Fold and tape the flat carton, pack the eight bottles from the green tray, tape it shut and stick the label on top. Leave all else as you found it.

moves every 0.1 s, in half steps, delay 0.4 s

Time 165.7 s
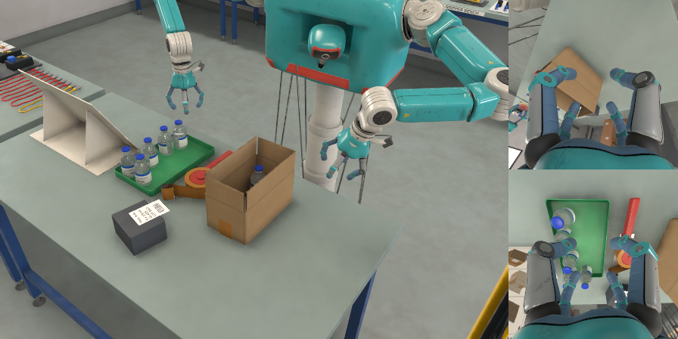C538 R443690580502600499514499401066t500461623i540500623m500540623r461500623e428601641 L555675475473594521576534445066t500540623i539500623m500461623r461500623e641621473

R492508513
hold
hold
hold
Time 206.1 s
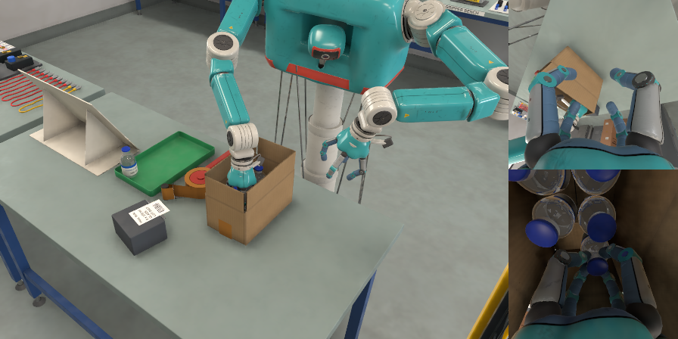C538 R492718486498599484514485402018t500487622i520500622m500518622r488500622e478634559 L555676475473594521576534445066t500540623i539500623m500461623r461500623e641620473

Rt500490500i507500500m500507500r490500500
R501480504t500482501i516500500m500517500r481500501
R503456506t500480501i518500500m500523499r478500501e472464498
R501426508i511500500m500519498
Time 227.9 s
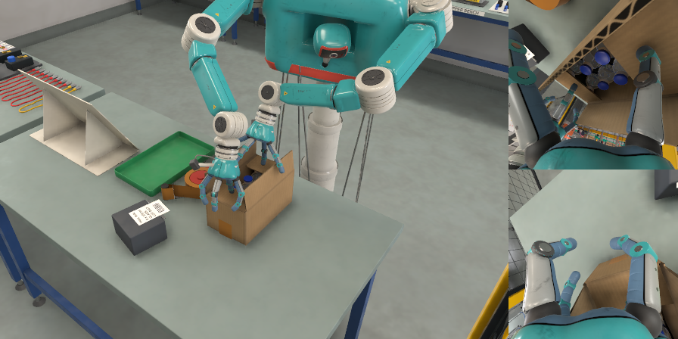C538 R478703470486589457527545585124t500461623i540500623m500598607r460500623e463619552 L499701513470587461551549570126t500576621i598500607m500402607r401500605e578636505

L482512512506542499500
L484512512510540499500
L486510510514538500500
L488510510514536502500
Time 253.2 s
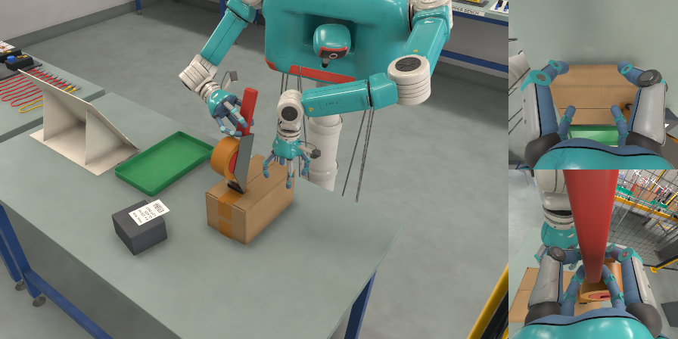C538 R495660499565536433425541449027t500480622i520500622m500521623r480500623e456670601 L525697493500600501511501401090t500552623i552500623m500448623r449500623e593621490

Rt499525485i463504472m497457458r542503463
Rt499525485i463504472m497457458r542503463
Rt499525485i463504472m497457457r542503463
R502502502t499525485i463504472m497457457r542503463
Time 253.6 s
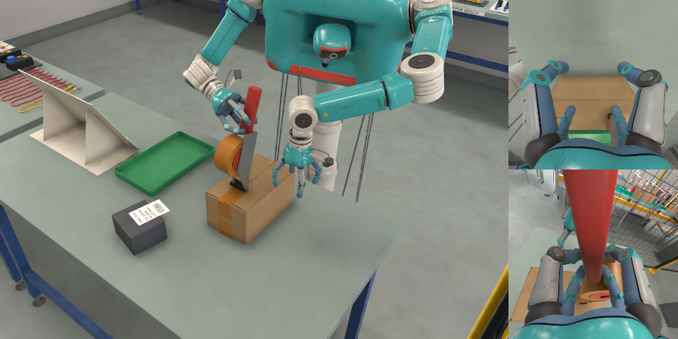C538 R497660501565535433425540448027t500480622i520500622m500521623r480500623e457671604 L530694483500600500511500401090t500552623i552500623m500448623r449500623e599618487

R502502500t499525485i463504472m497457457r542503463 L502498500 B500500499
R502502498t499525485i463504472m497457457r542503463 L504498499 B499500496
R503502494t499525485i463504472m497457457r542503463 L505498495500498500500 B498500493
R503502494502498500500t499525485i463504472m497457457r542503463 L503496494 B497500489
R503504492t499525485i463504472m497457457r542503463 L505496495500498500500 B496500486
R506504489502498500500t499525485i463504472m497457457r542503463 L507496491500496500500 B495499485
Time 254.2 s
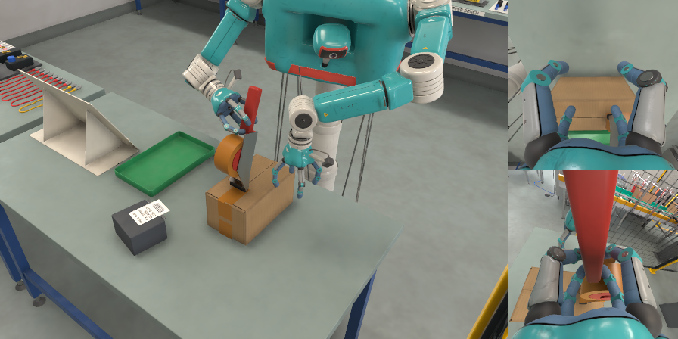C538 R497660501565535433425540448027t500480622i520500622m500521623r480500623e457671604 L530694482500600500511500401090t500552623i552500623m500448623r449500623e598618487

R508504483502496500500t499525485i463504472m497457457r542503463 L512498488500496500500 B494499483
R511502477502494500500t499525485i463504472m497457457r542503463 L514498484500496500500 B494498480
R511504477502494500500t499525485i463504472m497457457r542503463 L514496484500494500500 B493497479
R512504473502494500500t499525485i463504472m497457457r542503463 L517496480500492500500 B492497477
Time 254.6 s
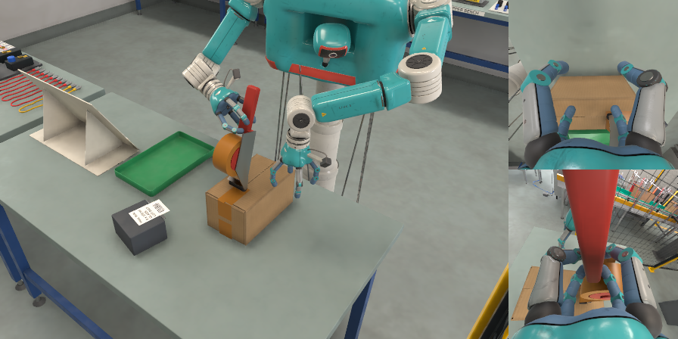C538 R496660502564535432424540449027t500480622i520500622m500521623r480500623e458670605 L528694483500600500510500400090t500552623i552500623m500448623r449500623e597618487

R514504474502494500500t499525485i463504472m497457457r542503463 L521498481500492500500 B492496474
R514504474502492500500t499525485i463504473m497457457r542503463 L519498480500494500500 B492495472
R514504472502492500500t499525485i463504473m497457457r542503463 L519498478500494500500 B492495470
R514504470502494500500t499525485i463504473m497457457r542503463 L521498481500492500500 B492494469
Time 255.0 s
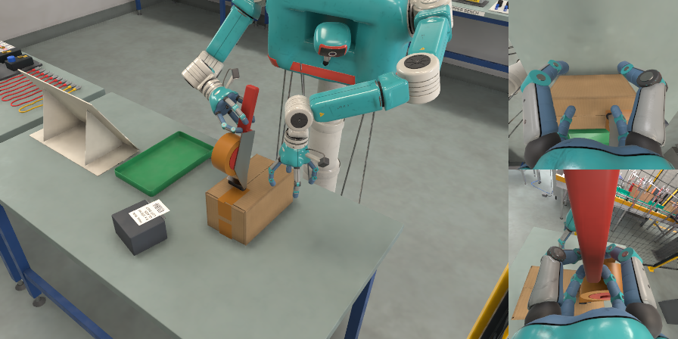C538 R495660503564535431424540449027t500480622i520500622m500521623r480500623e461669607 L527694483500600500509500400090t500552623i552500623m500448623r449500623e596618487

R514504470502492500500t499525485i463504472m497457456r542503463 L523498479500492500500 B492493469
R518504470502492500500t499525485i463504472m497457456r542503463 L523498479500492500500 B492492468
R517504468502492500500t499525485i463504472m497457456r542503463 L523498479500492500500 B492491469
R516504470502492500500t499525485i463504472m497457456r542503463 L523496479500492500500 B492490469
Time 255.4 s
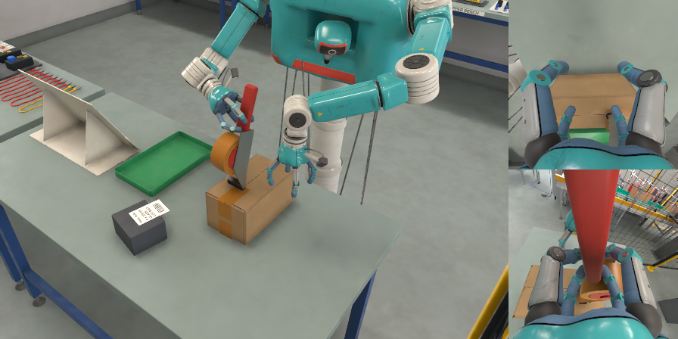C538 R494660504563535431423540450027t500480622i520500622m500521623r480500623e465667609 L526694483500600500508500400090t500552623i552500623m500448623r449500623e595618486

R518504472504492503500t499525485i463504472m497457456r542503463 L523496479500492500500 B492489470
R518504474502492502500t499525485i463504473m497457456r542503463 L523498483500492500500e517492492 B493489470
R517504476502494500500t499525485i463504473m497457456r542503463 L522498485500492500500 B494488472
R515504478502494500500t499525485i463504473m497457456r542503463 L522496485498494500500 B494487476
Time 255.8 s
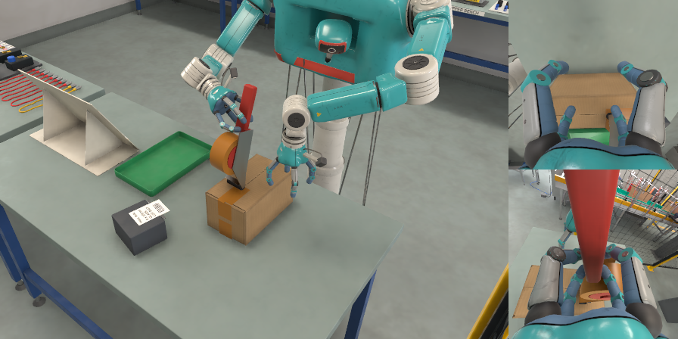C538 R494660504563534431423540450027t500480622i520500622m500521623r480500623e469664610 L526694484500600500508500400090t500552623i552500623m500448623r449500623e595618485

R517504478502494500500t499525485i463504473m497457456r542503463 L524498485500494500500 B495486479
R519504482502494500500t499525485i463504473m497457456r542504463 L522498489500494500500 B497486480
R516502486502494500500t499525485i463504473m497457456r542504463 L517498492500494500500 B498485484
R512502488502496500500t499525485i463504473m497457456r542504463 L515498492500496500500 B499484490
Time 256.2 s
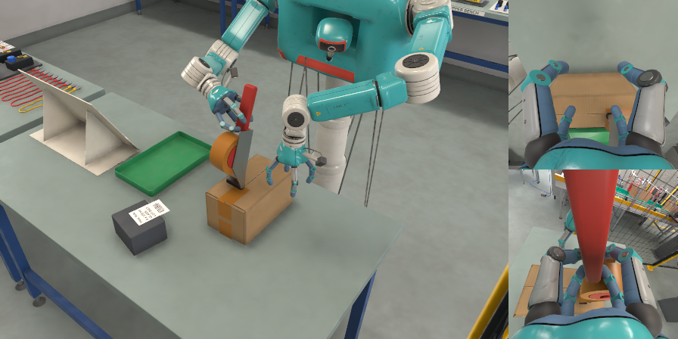C538 R494660504563535431423540450027t500480622i520500622m500521623r480500623e473660610 L526694484500600500508500400090t500552623i552500623m500448623r449500623e594616484

R516504488502496500500t499525485i463504473m497457456r542504463 L519498495500496500500
R516504490502496500500t499525485i463504473m497457456r542504463 L517496494500496500500
R513504494502496500500t499525485i463504473m497457456r542504463 L515498496500496500500
R509504495t499525485i463504473m497457456r542504463 L510498497
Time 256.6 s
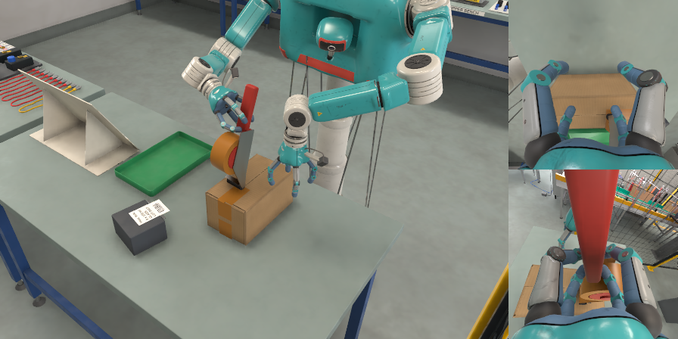C538 R494660504563535431423540450027t500480622i520500622m500521623r480500623e476658610 L527694484500600500509500400090t500552623i552500623m500448623r449500623e595616482

R508504497500498498500t499525485i463504473m497457456r542504463 L506498499
Rt499525485i463504473m497457456r542504463
Rt499525485i463504472m497457456r542504463 L502498500
Rt499525485i463504473m497457456r542504463
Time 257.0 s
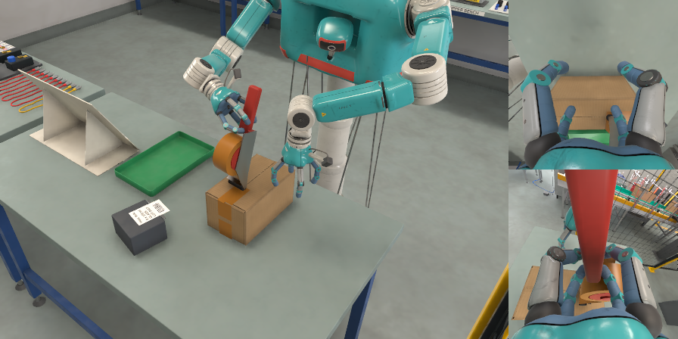C538 R496660502564536432424539449027t500480622i520500622m500521623r480500623e478656608 L529694483500600500511500401090t500552623i552500623m500448623r449500623e597616481

Rt499525485i463504473m497457456r542504463 L502496500
Rt499525485i463504473m497457456r542504463
R504496503500500500500t499525485i463505473m497457456r542504463 L500498500 B500500500
R515500520498500502500t499525485i463505473m497457456r542504463 L491498495495500503500
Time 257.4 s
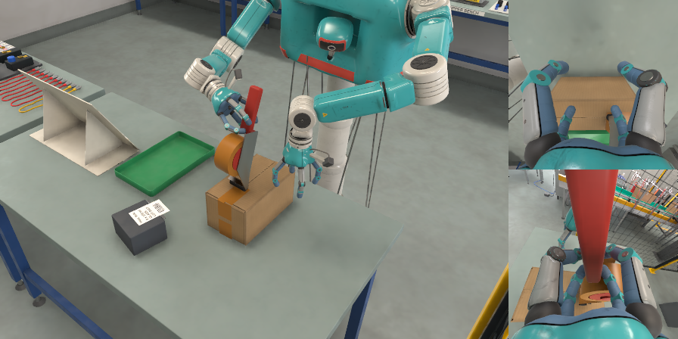C538 R497660502565536433424539448027t500480622i520500622m500521623r480500623e478656607 L530694483500600500511500401090t500552623i552500623m500448623r449500623e598616480

R533506541495500503500t499524486i463505473m497457456r542504464 L481496491491500507500
R546506557494498503500t499524485i464505473m497457456r542504463 L472492482484500512500
R552508564495500503500t499525485i464505473m497457456r542504463 L463492475482500516500
R555508568495500505500t499525485i464505473m497457455r542504463 L458494472480498515500
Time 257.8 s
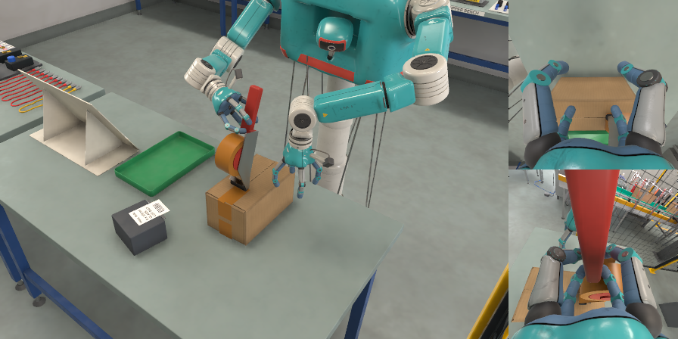C538 R497660503564536432424539448027t500480622i520500622m500521623r480500623e479656608 L530694483500600500511500401090t500552623i552500623m500448623r449500623e598616480

R557508571495498505500t499525485i464505473m497457455r542504463 L453496477480498515500
R558510573493498505500t499525485i464505473m497457455r542504463 L441500504482500516500
R560512577493500507500t499525485i464505473m497457455r542504463 L428506536484500514500
R562514579493500507500t499525485i464505473m497457455r542504463 L421510556484500512500
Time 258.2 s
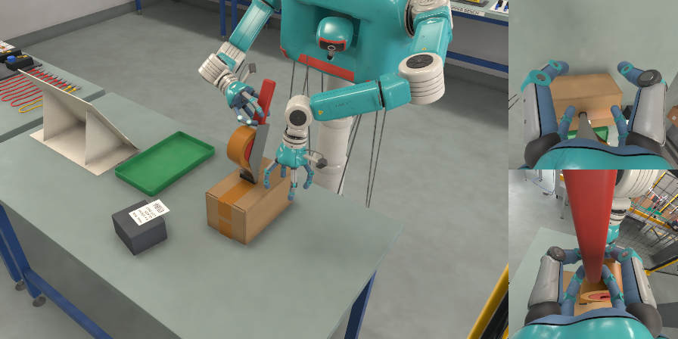C538 R506661513564534431423534446028t500480622i520500622m500521623r480500623e480665619 L524694478492599490511491401090t500552623i552500623m500448623r449500623e596616481

R560514577493500507500t499525486i464505474m497457456r542504464 L421510562486500510500
R550512564495500507500t499525486i464505474m497457456r542504464 L432516555489500509500e435516547
R539510550495498503500t499525485i464505474m497457456r542504463 L447522543491500507500
R524508530498498502500t499525485i464505474m497457456r542504463 L466528526
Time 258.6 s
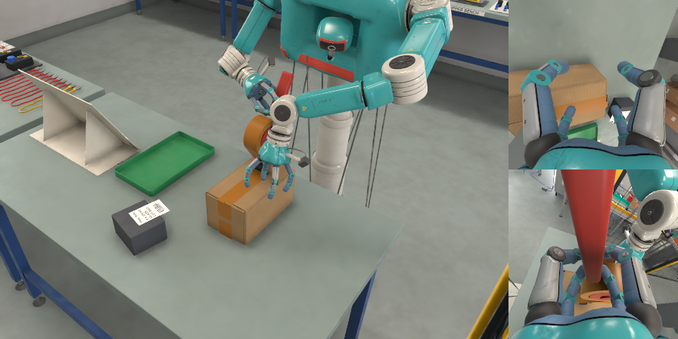C538 R519662530561532428421524444028t500480622i520500622m500521623r480500623e484674633 L508695480480595475514478403090t500552623i552500623m500448623r449500623e588618485

R514508516t499525485i464505474m497457456r542504464 L481534518
R509506509502500500500t499525485i465505474m497457456r542504464 L486532512
R507506509502500500500t499525485i465505474m497457456r542504463 L488530510
Rt499525485i465505474m497457456r542504463 L493520509
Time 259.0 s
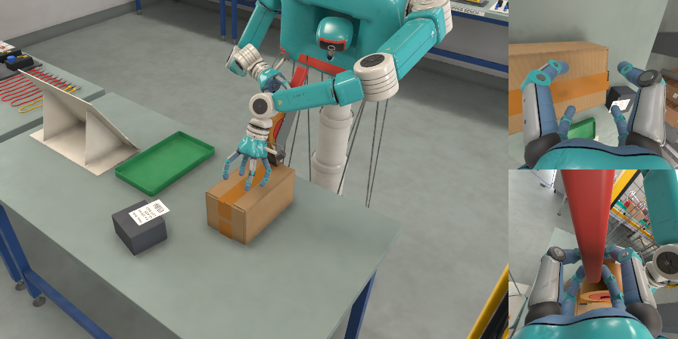C538 R529664542560530426420516442028t500479622i519500622m500521623r479500623e490679646 L494699490475592468515471405090t500552623i552500623m500448623r449500623e574622495

R501504504t499525485i465505475m497457456r542504464 L497512508
Rt499525485i465505474m497457455r542504463 Lm500499501
Rt499525485i465505475m497457456r542504464 Li500500501
Rt499525485i465505475m496457456r542504464
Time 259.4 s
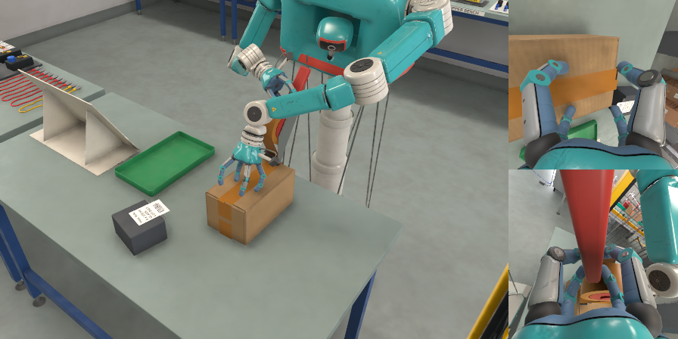C538 R530665544559530425420513442028t500479622i519500622m500521623r479500623e491680649 L491705492476591468515471406090t500552623i552500623m500449623r449500623e570627501

Rt499525485i465505475m496457456r542504464 Lm500497501
R500504500504500499500t499525485i465505475m496457456r542504464
R505504507502500498500t499525485i465505475m496457456r542504464 L500512502i501500501m500496501
R510504516502500500500t499525485i465505475m496457456r542504464
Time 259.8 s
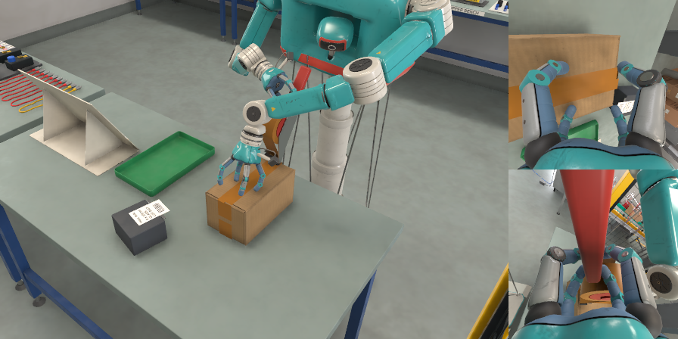C538 R531665544559530425420513442028t500479622i519500622m500521623r479500623e491680649 L491706493476592468515471405088t500552623i551500622m500450623r449500623e569627502

R515506520500500502500t499525485i465505475m496457456r542504464 L500514502m500495501
R517506523498500502500t499525485i465505475m496457456r542504464
R517506523498500502500t499525485i465505475m496457456r542504464 Lm500494501
R515502522495500503500t499524485i464505474m496457455r542504463 Li501500502
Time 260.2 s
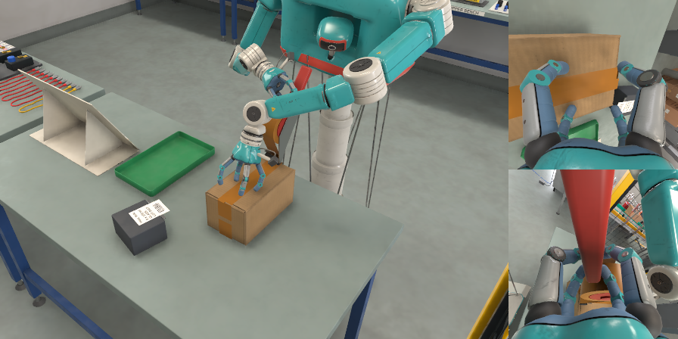C538 R532665545559529425420512442028t500479622i520500622m500521623r479500623e492680650 L491705493476592468514471405088t500552623i551500623m500450623r449500623e569627501

R515504520493500505500t499524485i464505474m496457455r542504463
R514508518491500507500t499524485i465505474m496457455r542504463 Lm500493500
R512512516491500507500t499524485i465505474m496457455r542504463 Li502500501
R510514514491500509500t499524485i465505474m496457455r542504463 Lm500492500
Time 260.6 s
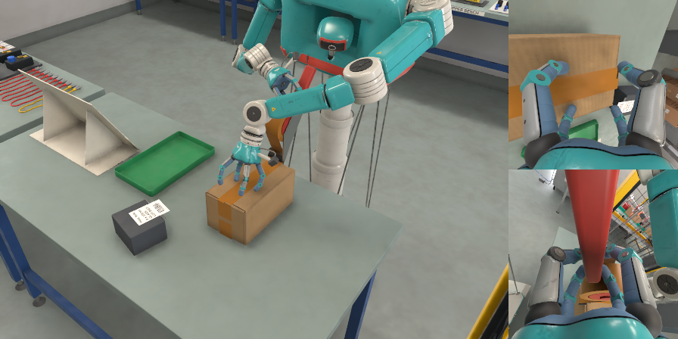C538 R536667551558529424419509441027t500480622i520500622m500521623r479500623e495682656 L491705493476592469515472405088t500552623i551500623m500450623r449500623e569627501

R508514513489500509500t499524486i465505475m496457456r542504464 L498516502499500504500m500492500
R508514513489500509500t499524486i465505475m496457455r542504464 Lm500491499
R505518507486500510500t499524486i465505475m496457455r542504464 L500516502
R500522500484500514500t499524486i465505475m496457455r542504464 Lm500491499
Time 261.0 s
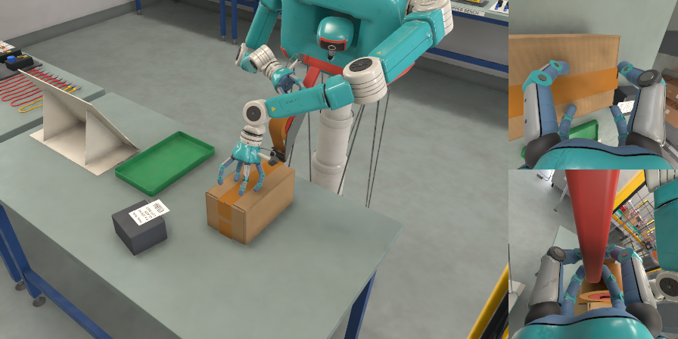C538 R539669554557528423419503441027t500480622i520500622m500521623r479500623e498682662 L491705493476592468515471405088t500552623i551500624m500450624r449500623e569627502

R500520500486498512500t499524486i465505475m496457455r542504464 Lm500491499
R500514502491500509500t499524486i464505475m496457455r542504464
R500510502491500507500t499524486i464505474m496458455r542504464 Li502500500m500491499
R502510502491500507500t499523486i464505474m496458455r542504464
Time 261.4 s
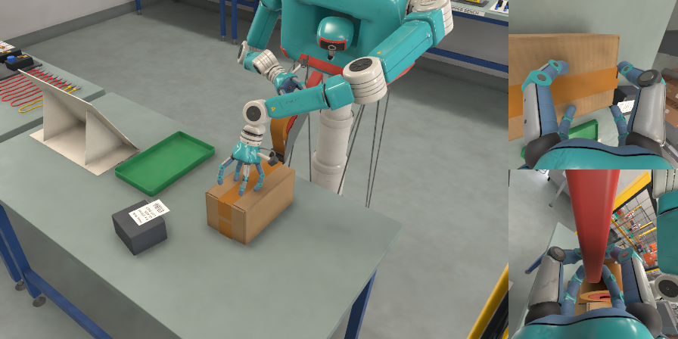C538 R540673557555525420419493442027t500480622i520500622m500521623r479500623e499682667 L491705493476592468515471405089t500552623i552500623m500449623r449500623e569627502

Rt499523486i464505474m496458455r542504464
Rt499523486i464505474m496458455r542504464
R496496497t499523486i464505474m496458455r542504464
Rt499523486i464505474m496458455r542504464
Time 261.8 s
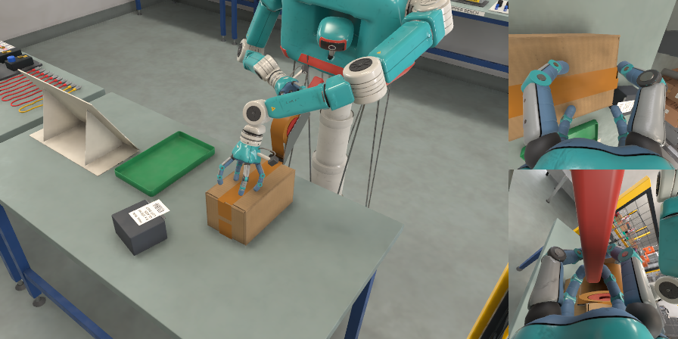C538 R541678558554523419420484442027t500480622i520500623m500520623r479500623e499681670 L491705493476592468515471405090t500552623i552500623m500449623r449500623e569627502

Rt499523486i464505474m496458455r542504464
R497504495493500505500t499523486i464505474m496458455r542504464
R497516495491500507500t499523486i464505474m496458455r542504464
R496524497491500507500t499523486i464505474m496458455r542504464 Lm500491500
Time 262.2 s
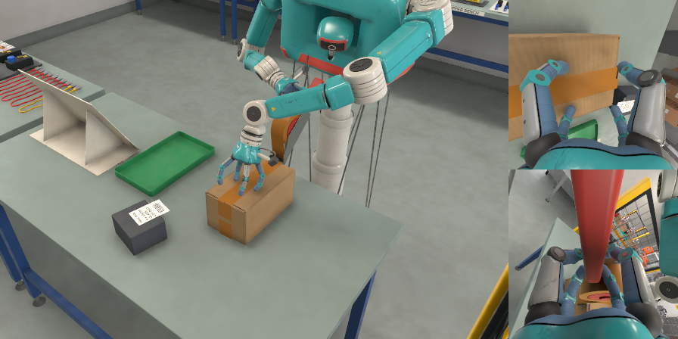C538 R541679558554522419420483442027t500480622i520500622m500520622r479500623e499681671 L491705493476592468515471405090t500552623i552500623m500448623r449500623e569627501

R496528497491502507500t499523486i464505474m496458455r542504464
R495524495t499523486i464505474m496458455r542504464 Li501500502
R493518493t499523487i464505474m496458455r542504464
R490508488498500502500t499523487i464505474m496458455r542504464
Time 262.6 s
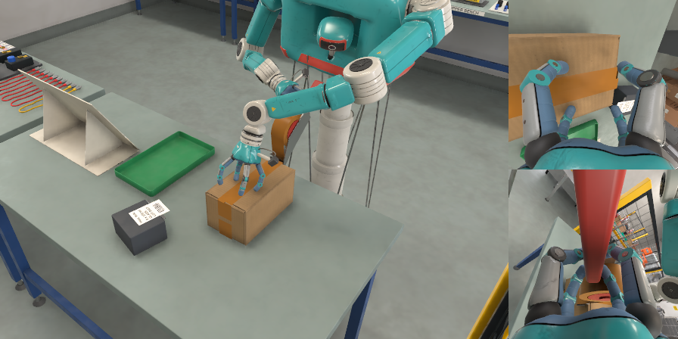C538 R542681558554522419421481442027t500480622i520500623m500520622r479500623e498681671 L491705493475592468515471405090t500552623i552500623m500448623r449500623e569627501

R486498484500500498500t499523487i464505474m496458455r542504464
R486492482502500498500t499523487i464506474m496458455r542505464 Li502500501
R487490480502500498500t499523486i464506473m496458455r542505464
R485490480502500498500t499523486i464506473m496458455r542505464
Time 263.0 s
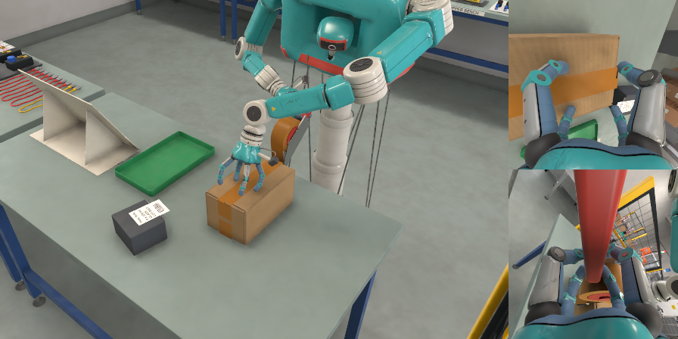C538 R542687558554521418420481443026t500480622i520500623m500520622r479500623e497680673 L491705493476592468515471405090t500552623i552500623m500448623r449500623e569627501

R484490482502500498500t499523486i464506473m496458455r542505464
R484490482502500498500t499523486i464506473m496458455r542505464 Li502500500
R484490482502500498500t499523486i464506473m496458455r542505464
R484490482502502498500t499523486i464506473m496458455r542505464
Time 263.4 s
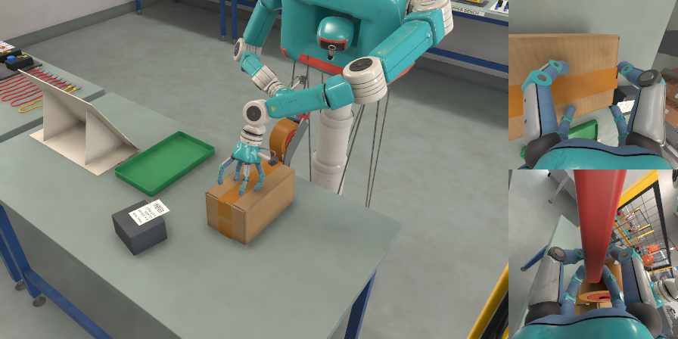C538 R540687556555524420420489441026t500480622i520500623m500520622r479500623e496680670 L491705493476592468515471405091t500552623i552500624m500448623r449500623e569627502

R484490482502502498500t499523487i464506474m496458455r542505464
R484492482502502498500t499523487i464506474m496458455r542505464 Lm500492499
R485492480502500498500t499523487i464506474m496458455r542505464
R483492479502502498500t499523486i464506473m496458455r542505464
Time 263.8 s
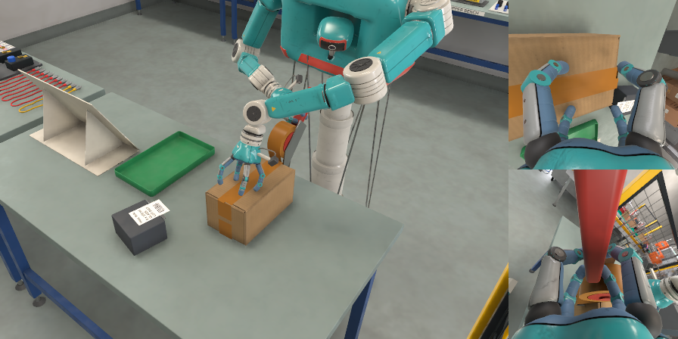C538 R538686553557526422420497440026t500480622i520500623m500520622r479500623e494680666 L491705493475592468515471405091t500552623i552500623m500448623r449500623e569627501

R482494481502502498500t499523486i464506473m496458455r542505464
R494496497500502500500t499523487i464506474m496458456r543505464
R508496513t499523487i464506474m496458456r543505464
R521492525t499523486i465506474m496458455r543505463
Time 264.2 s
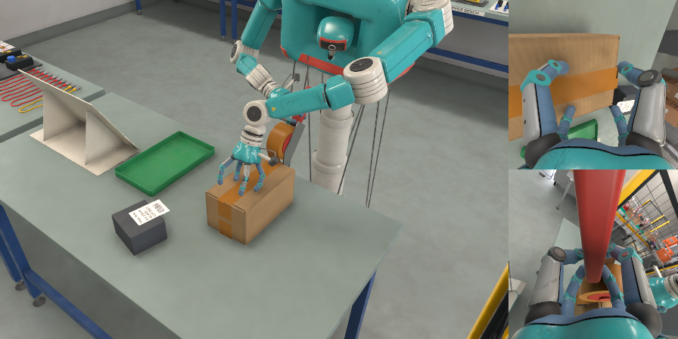C538 R536685551558528424420504440026t500480622i520500623m500520622r479500623e493680663 L491705493475592468515471405091t500552623i552500623m500448623r449500623e569628501

R524490532t499523486i465506474m496458456r543505463 Lm500492500
R515492522t499523486i465506474m496458456r543505463
R507494509498500502500t499523486i465506474m496458455r543505463 Li502500501
Rt499523486i465506474m496458455r543505463
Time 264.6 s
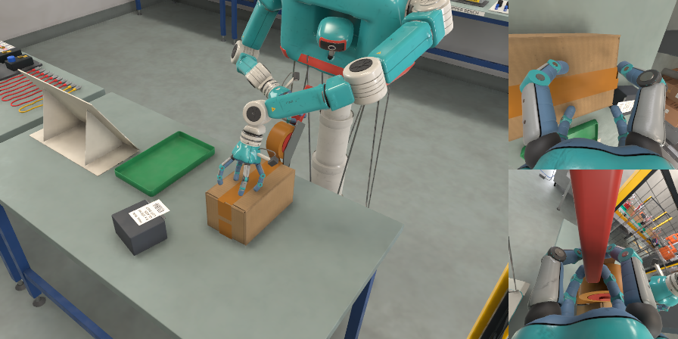C538 R537684552558529424419507441027t500480622i520500622m500520622r479500623e493680663 L491705493476592469515472405091t500552623i552500623m500448623r449500623e569627501

Rt499523486i465506475m496458456r543505463
Rt499523486i465506475m496458456r543505463 Li502500502
Rt499523486i465506475m496458456r543505463
R498490500t499523486i465506475m496458456r543505463 L500512502
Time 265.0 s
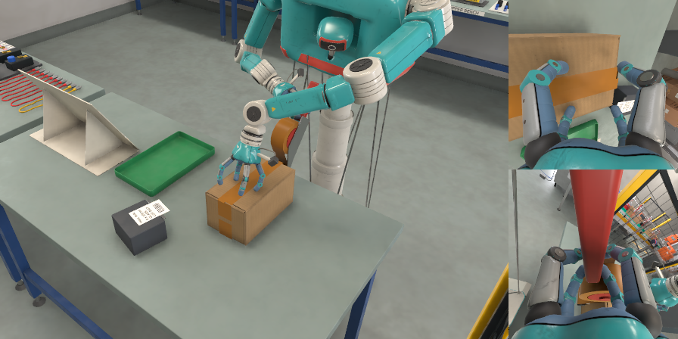C538 R540683557558528423419506441027t500480622i520500622m500520622r479500623e496681668 L491705493476592469515471405091t500552623i552500623m500448623r449500623e569627501

R491448491505500497500t499523486i465506475m496458456r543505463 L501490504m500493500
R483400479509500493500t499523486i465506475m496458456r543505463 L505460507
R481374475511500491500t499523486i465506475m496458456r543505463 L514438502502500500500i500500499m500500501
R483380479511500493500t499523486i465506475m496458456r543505463 L528438504507500495500i498500499m500505500
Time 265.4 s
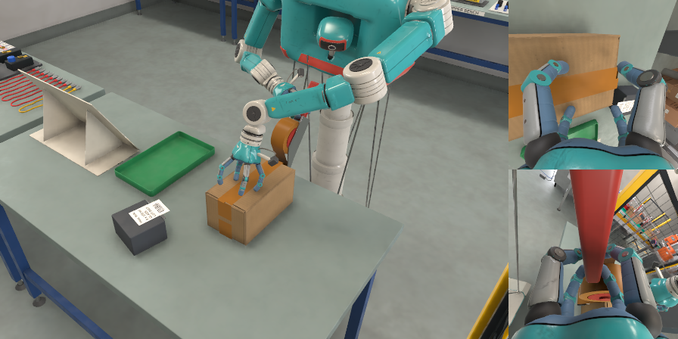C538 R540683557558528423419506441027t500480622i520500622m500520622r479500623e496681668 L491705493476592468515471405091t500552623i552500623m500447623r449500623e569627501

R475438492507492519500t499523486i465506475m496458456r543505463 L542446504514500490500m500506500
R463508507503482551500t499523486i465506475m496458456r543505463 L552454501518500486500m500505500
R449542515503476565500t499523486i465506475m496458456r543505463e423452485 L557456498520500485500e537466467
R443542518503474565500t499523486i465506475m496458456r543505463 L555460500520500485500
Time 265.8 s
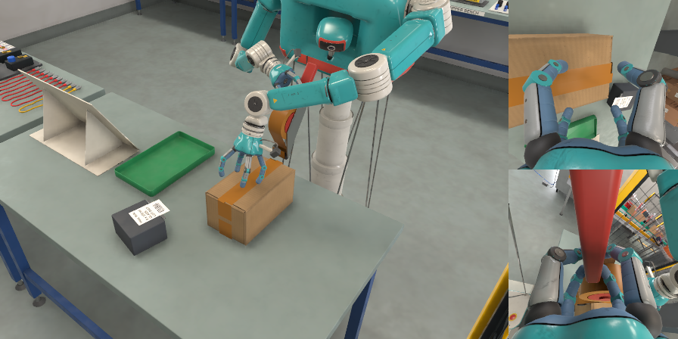C538 R537663552560531426420515442027t500480622i520500622m500520622r479500623e493681657 L493697494476592470515473405096t500552623i553500624m500442623r449500623e571623498

R433534519505474567500t499523486i465506475m496458456r543505463 L536474501514500490500
R421526519507474568500t499523486i465506475m496458456r543505463 L514488502
R410518522509472566500t499523486i465506475m496458456r543505463
R402508523511472564500t499523486i465506475m496458456r543505463
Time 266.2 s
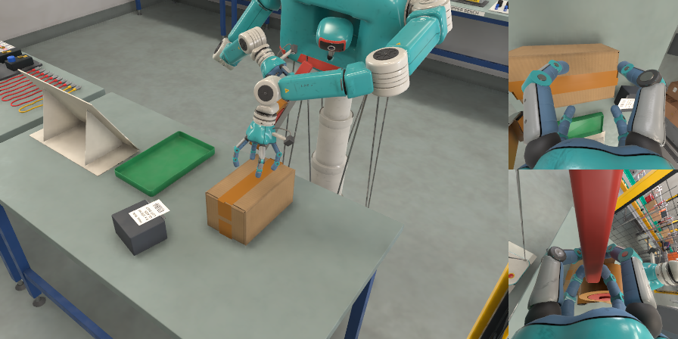C538 R528665554554555436428491432027t500480622i520500622m500520622r479500623e478673647 L504687494486597482513484402091t500552624i552500624m500448623r449500623e579616490

R397496526513474564500t499523486i465506475m496458456r543505463
R395484528515476563500t499523486i465506475m495458456r543505463
R393474529518478561500t499523486i466506475m495458456r543505463
R393464531518478557500t499523486i466506475m495458456r543505463
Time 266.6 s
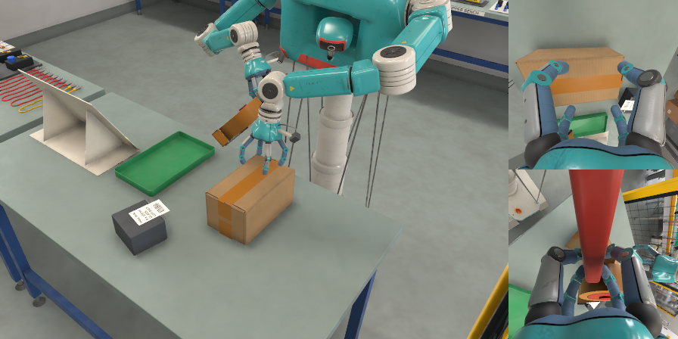C538 R509672558532580449455466418027t500480622i520500622m500520622r479500623e463658645 L507685494489598487512488401091t500552624i552500624m500448623r449500623e582613488

R401454532519482551500t499523486i466506476m495458456r543505463
R415452532518486543500t499523486i466506476m495458456r543505463
R444464522512490528500t499523486i466506476m495458456r543505463
R474480512506496515500t498523486i466506476m495458456r543505463
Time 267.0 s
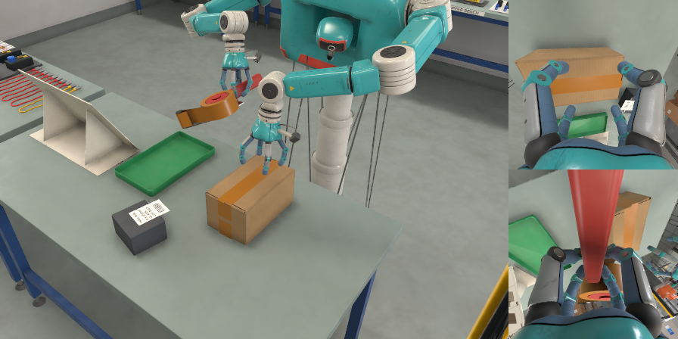C538 R484669565499593464488464407027t500480622i520500622m500520622r479500623e452641645 L507685494489598487512488401091t500552624i552500624m500448623r449500623e582614488

R493490505t498523486i466506476m495458456r543505462
Rt498523487i466506477m495458457r543505463
R502496500498500502500t498523487i466506477m495458457r543505463
R504496503t498523487i466506477m495458457r543505463
